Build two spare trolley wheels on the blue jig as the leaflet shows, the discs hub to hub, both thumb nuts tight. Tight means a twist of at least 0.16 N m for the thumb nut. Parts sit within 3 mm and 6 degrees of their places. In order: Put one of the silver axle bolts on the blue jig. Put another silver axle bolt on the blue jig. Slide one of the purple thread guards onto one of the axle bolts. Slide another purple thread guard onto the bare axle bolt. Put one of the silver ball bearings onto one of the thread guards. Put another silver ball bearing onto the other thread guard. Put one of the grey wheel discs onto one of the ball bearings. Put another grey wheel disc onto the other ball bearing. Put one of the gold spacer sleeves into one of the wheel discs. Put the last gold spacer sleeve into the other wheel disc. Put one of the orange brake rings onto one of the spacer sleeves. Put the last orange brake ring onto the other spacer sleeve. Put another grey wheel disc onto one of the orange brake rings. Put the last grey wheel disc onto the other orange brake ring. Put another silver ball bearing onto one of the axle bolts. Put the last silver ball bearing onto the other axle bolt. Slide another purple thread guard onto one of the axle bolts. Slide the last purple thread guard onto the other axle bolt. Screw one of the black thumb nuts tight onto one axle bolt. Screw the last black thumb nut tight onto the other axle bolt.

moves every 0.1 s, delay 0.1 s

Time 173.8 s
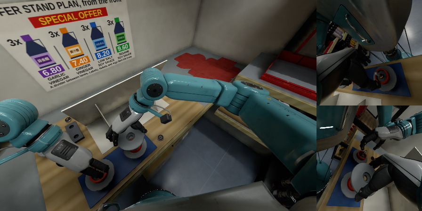C549 R475598298501600501408501461094t514490624i522600626m504598625e565565313 L448599273497600501405496530068t515495624i521412625m504412625e381583242

hold
hold
R500502500499500500500t501513503
R500504501
R501506501
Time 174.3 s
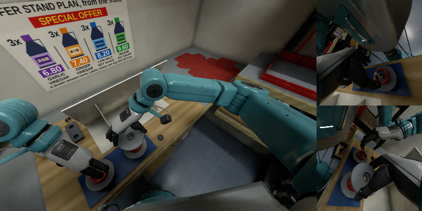C549 R475599298501600501408501461094t514490624i522600626m504598625e565565313 L448599273497600501405496530068t515495624i521412625m504412625e381583242

R501507500
R500508500
R500509500
R500513500
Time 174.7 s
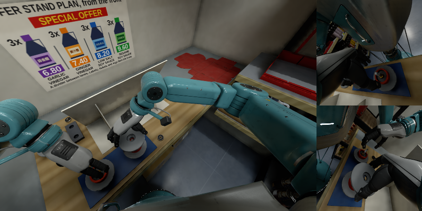C549 R475602298501600501408501462094t515490624i522600626m504597625e566566312 L448599273497600501405496530068t515495624i521412625m504412625e381583242

R500517500
R500517500
R500513500
R500511500
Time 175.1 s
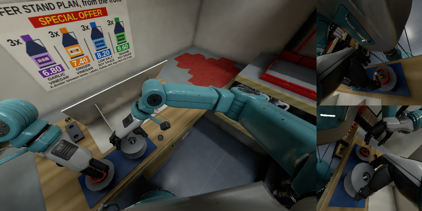C549 R475608298501600500408501461094t515490624i522600626m504597625e566570311 L448599273497600501405496530068t515495624i521412625m504412625e381582242

R500510500
R500509500e502501499
R500507500t500514503i499491501m500495500
R500504500
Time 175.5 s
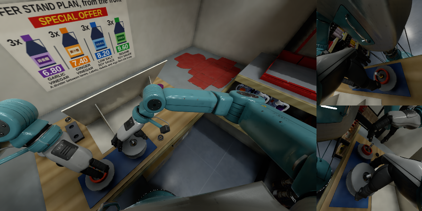C549 R475613298501600500408501461092t515491624i522599626m504597625e567572310 L448599273497600501405496530068t515495624i521412625m504412625e381583241

Rt500514503
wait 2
Rt500508502i500496501m500498500
R500501501t500501500i500499500m500499500
Rt499500500i500500501m501500500
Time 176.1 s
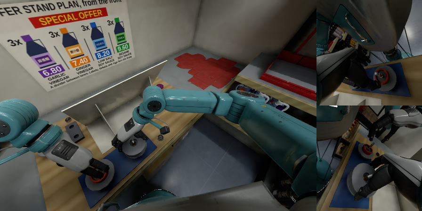C549 R475613298501600501408501461092t516490624i522598626m504597625e567572310 L448599273497600501405496530068t515495624i521412625m504412625e381583242

R500500500t499500500i499501500m500501500
Rt499500500i499501500m500502500
R500498500t500499500i500501500m500502500
R501494501t500494496i500509496m500512498
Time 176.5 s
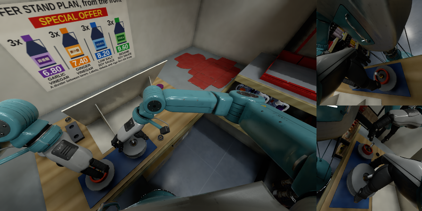C549 R475613298501600501408501461096t516487623i522600626m504599625e567572310 L448599273497600501405496530068t515495624i521412625m504412625e381583242

R501488501t500490494i500515493m500513497
R500480500t499493496i499510495m500510498
R499475499t499499500i499504498
R499475500t500503502
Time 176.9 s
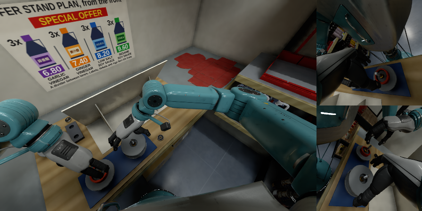C549 R475607298501600501408501462096t515479618i521612621m504611623e567569311 L448599273497600501405496530068t515495624i521412625m504412625e381583241

R500480500
R500488500
hold
hold
